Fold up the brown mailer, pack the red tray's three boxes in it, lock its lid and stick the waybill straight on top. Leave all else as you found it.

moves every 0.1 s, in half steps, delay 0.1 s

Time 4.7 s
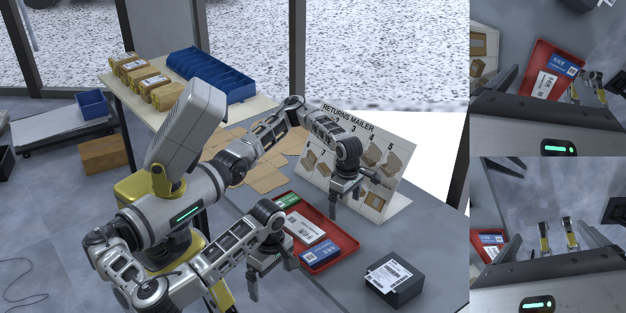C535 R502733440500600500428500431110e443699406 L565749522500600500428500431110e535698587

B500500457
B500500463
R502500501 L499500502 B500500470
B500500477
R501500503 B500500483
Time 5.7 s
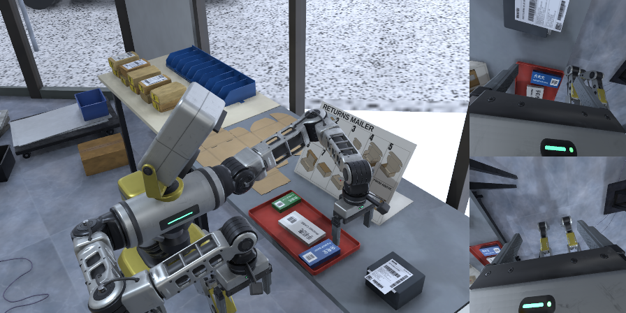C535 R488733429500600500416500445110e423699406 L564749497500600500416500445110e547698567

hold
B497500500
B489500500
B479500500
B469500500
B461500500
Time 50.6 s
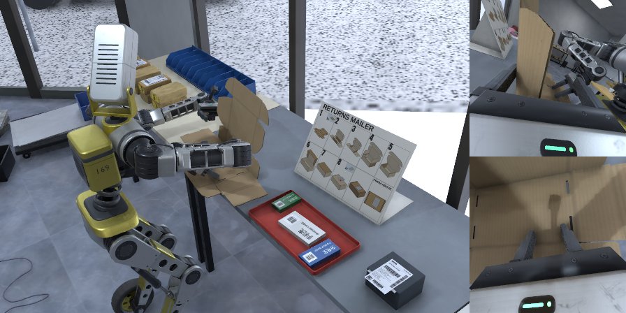C535 R457790636555576535554500416050e486730579 L465755683538495408409479464110e379763705

L470508490523512482500
L470510490523512482500
L469510492519514481500
L470512494517516480500e490494509
L470514496515518482500
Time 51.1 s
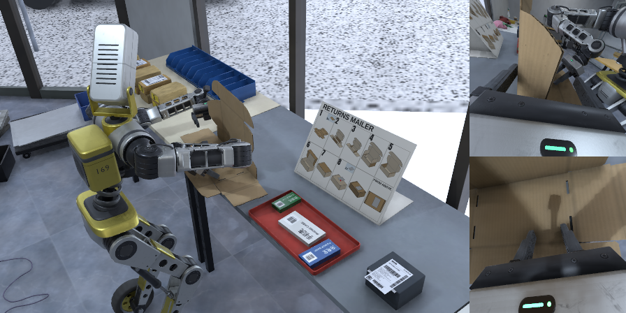C535 R457790636555575535554500416050e486730579 L456757680527509404404502473110e375762706

L471516499513520481500
L473516499515520482500
L475518498515520482500
L475518500517522482500
L477518501516522484500
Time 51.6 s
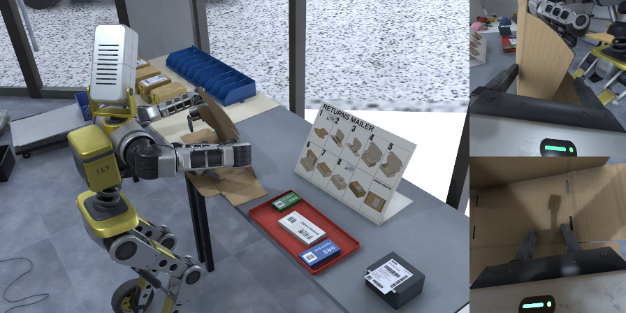C535 R457790636555575535554500416050e486730579 L449761680512518402403522492110e375761708

L478518501514522484500e508482509
L482518502513524486500e508476515
L484518503515524486500e511472516
L486518504515522488500
L491512503509514492500e508484507
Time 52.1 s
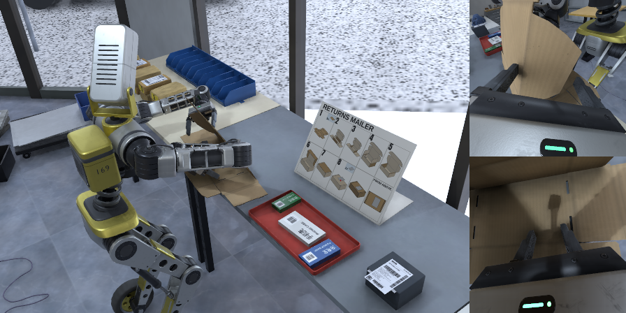C535 R457790636555576535554500416050e486730579 L443766680495532405408536517110e377756710

hold
hold
hold
R500510500
R500502500
R500494500
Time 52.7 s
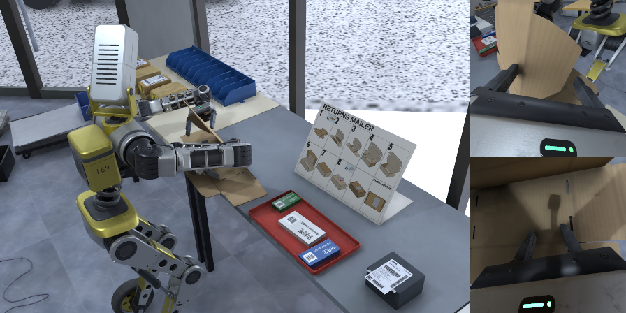C535 R457790636555576535554500416050e486730579 L443767680492534406410537521110e378754711

R503488497
R522488474499502502500
R543494447499504502500
R553498436499506502500
R553498436499506504500
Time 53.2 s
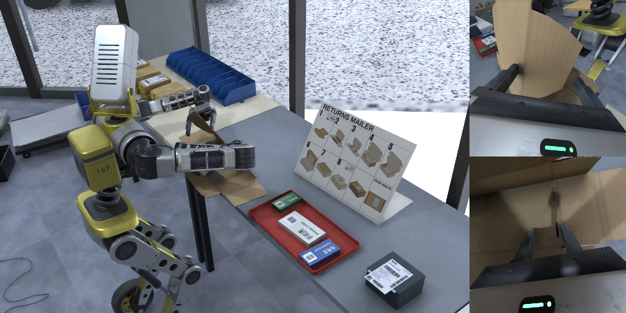C535 R463788628554577533552500415050e488727570 L443767680492534406410537521110e378754711

R553496436497506503500
R554496434497506501500
R553498436499506502500
R555500436499506504500
R555500436497506503500
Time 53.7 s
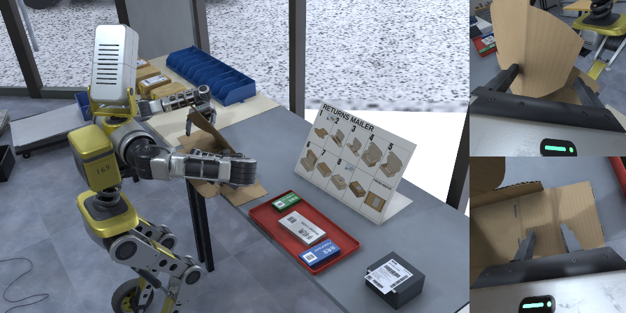C535 R478787611553579530548500412050e488721542 L443767680492534406410537521110e378754711

R555498436497506501500 L500502500502502501500
R556496434499506502500 L495508503508510494500e506486506
R551496437499506504500 L489514502514520490500e509476511
R533490458494504513500 L486516504516522489500e509472511
R514484484489502521500 L488516504518522489500e509472511
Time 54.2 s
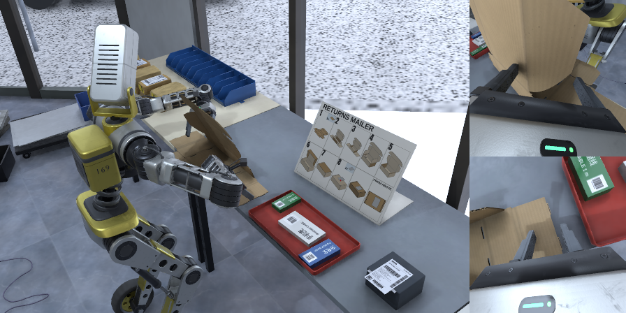C535 R492786594552582525543500410050e477717515 L441768681485541410414539532110e379752712

R504480495487500525500 L488516504521522488500e509470511
R501480496487500525500 L490516505521522488500e507470511
R501480496487500525500 L492514506520522490500e507468511
R499480496487500527500 L492516504522520491500e507470511
R499480496487500527500 L492514504522520491500e505470510
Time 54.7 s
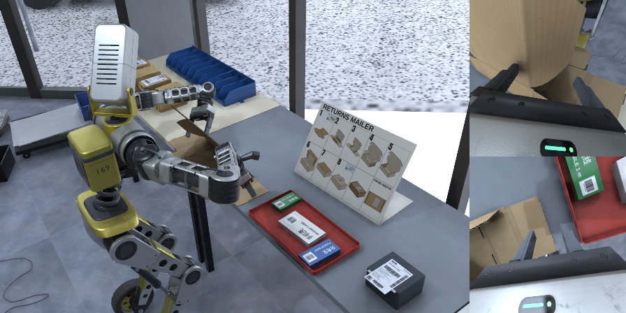C535 R493781593531594515543500410050e476713514 L438772682473558423427540556110e381744715

R499478496487500525500 L492514504522518491500e503468509
R499478496487500525500 L492514504524516491500
R499478496488500523500 L495512503524514491500
R499488496492500516500 L497508501516510495500
hold
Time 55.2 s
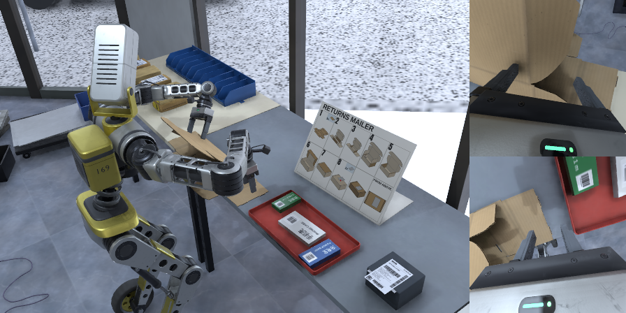C535 R493775591509600504543500410050e478709518 L437776683468575442440532574110e382737717

hold
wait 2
L499500497
L497500497
hold
hold
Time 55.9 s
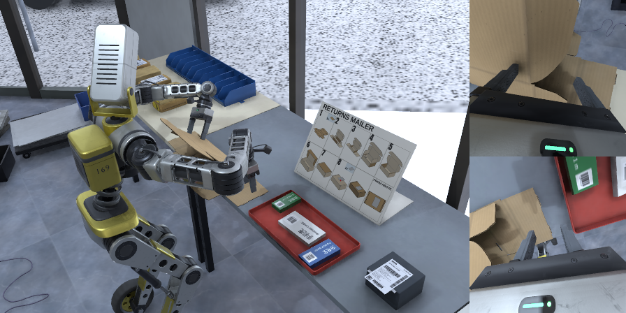C535 R493775591508600504543500410050e479708519 L437776682468576443441531574110e382737717

L500500500
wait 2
L497504497505500497500
L493508496508500496500
L491512495510498495500
L491512495510498495500
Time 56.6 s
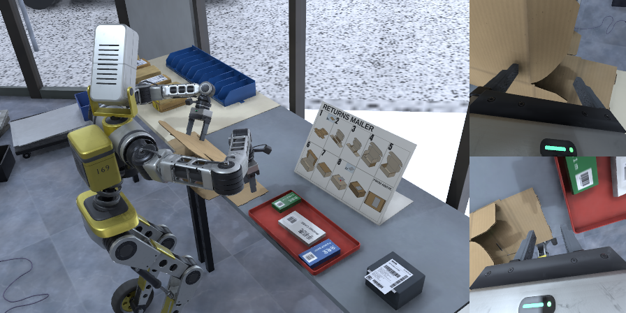C535 R493775591508600504543500410050e479708519 L436777682470578446441529575110e381737718

L492512497509498497500
L492514497509500497500
L492516497509500497500
L492518497509500497500
L492520497511498498500
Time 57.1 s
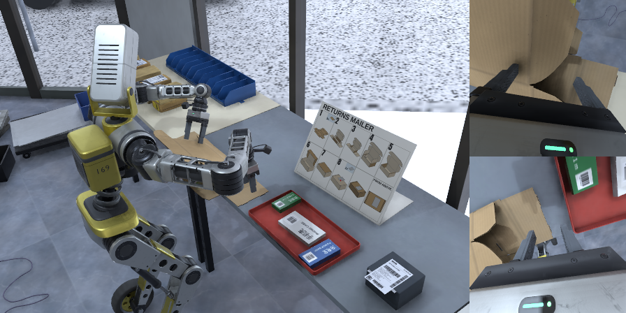C535 R493775591508600504543500410050e479708519 L434779681475584451441526576110e377737719

L491522497513498498500
L491526497513500500500
L491528497513500500500
L491528497513500500500
L491526497515500501500
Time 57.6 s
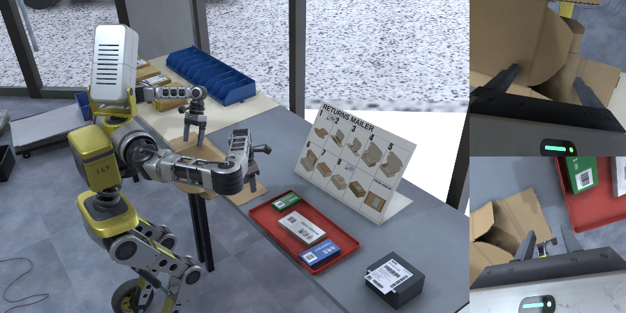C535 R493775591508600504543500410050e479708519 L433782680480589458441524577110e374737720

L491526497514500503500
L491528497512500502500
L491526497
hold
hold
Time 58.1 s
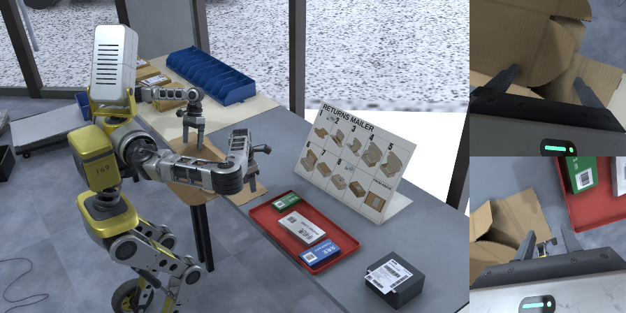C535 R493775591508600504543500410050e479708519 L433783680485592463441522578110e372737721

hold
L492520499508502509500
hold
hold
hold
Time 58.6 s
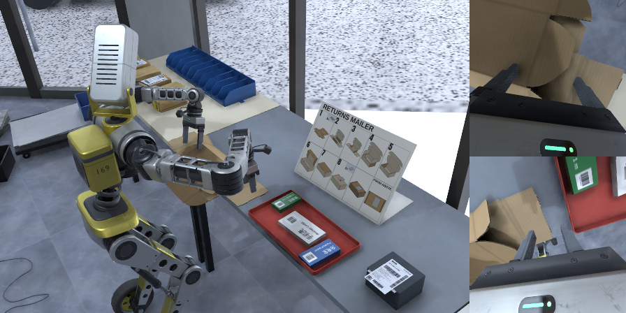C535 R493775591508600504543500410050e479708519 L432784680484592463441521578110e372737721

hold
hold
hold
L494518500
hold
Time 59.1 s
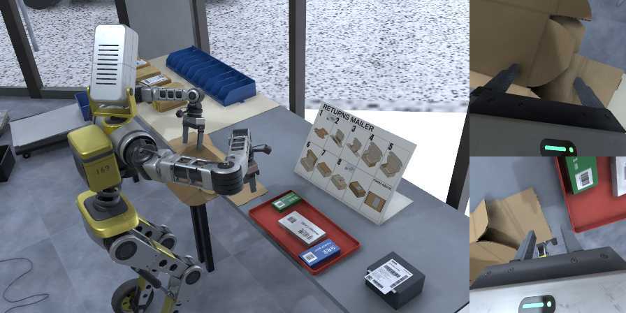C535 R493775591508600504543500410050e479708519 L432784680484592463441521578110e372737721

hold
hold
hold
hold
hold
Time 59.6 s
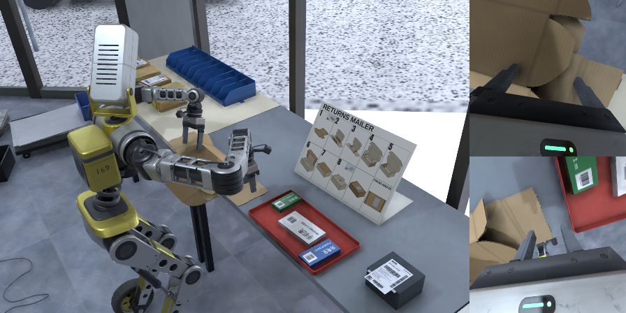C535 R493775591508600504543500410050e479708519 L432784680484592463441521578110e372737721

hold
L496516501
hold
hold
hold
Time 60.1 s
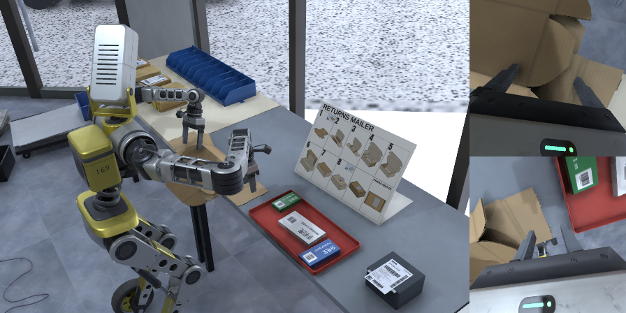C535 R493775591508600504543500410050e479708519 L432784680483592463441521578110e372737721

hold
hold
hold
hold
hold
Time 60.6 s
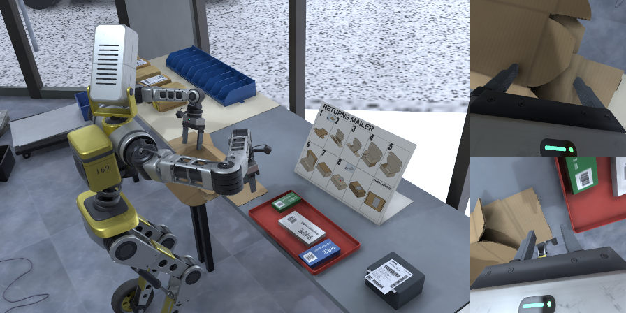C535 R493775591508600504543500410050e479708519 L432784680483592464441520578110e372737720

R501518515499496504497 L499506502499502508500
R501536530496490505493 L501498503494502511500
R499544535496488507500 L503492503492502510500
R497544533497488508497 L503488503493502508500
R497544533497488508500e521504549 L505486504491502508500
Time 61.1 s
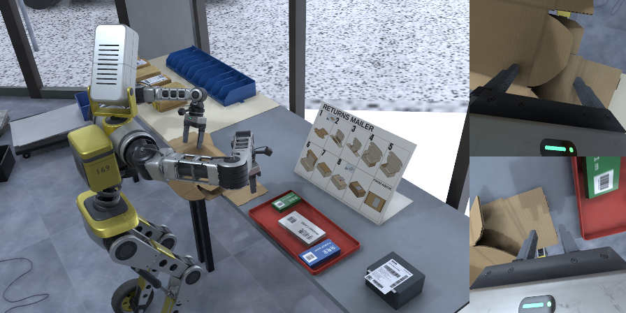C535 R493782597504600502549500413040e482709525 L432783680478588458441522578110e374738720

R500542532496488505500 L507484504489500507500
R502532520 L508484507489500507500
R500522506 L508484507489502507500
R500518500 L509486505489502507500
R500516500 L509486505487502506500
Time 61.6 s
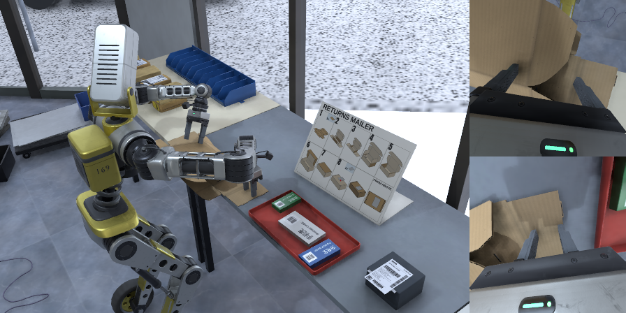C535 R493791602500600500555500416040e486711535 L434778681472582450441527576110e378737719

R500510500 L511486506487502506500e518492496
L511488504490502505500
L508494503494500504500
L502500501497500501500
hold
